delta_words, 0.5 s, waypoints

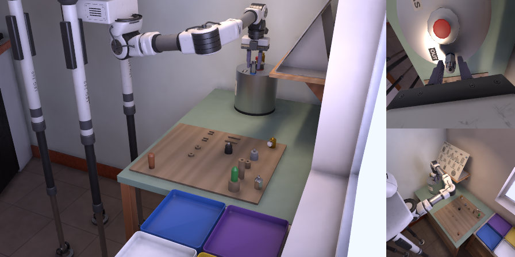R 260 515 1603, 0 100 0, 93 0 -36, 33. Base. Camera 741, 0 46 89, 100 0 0

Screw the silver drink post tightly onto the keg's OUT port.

R right 0 ccw 61 B500500500
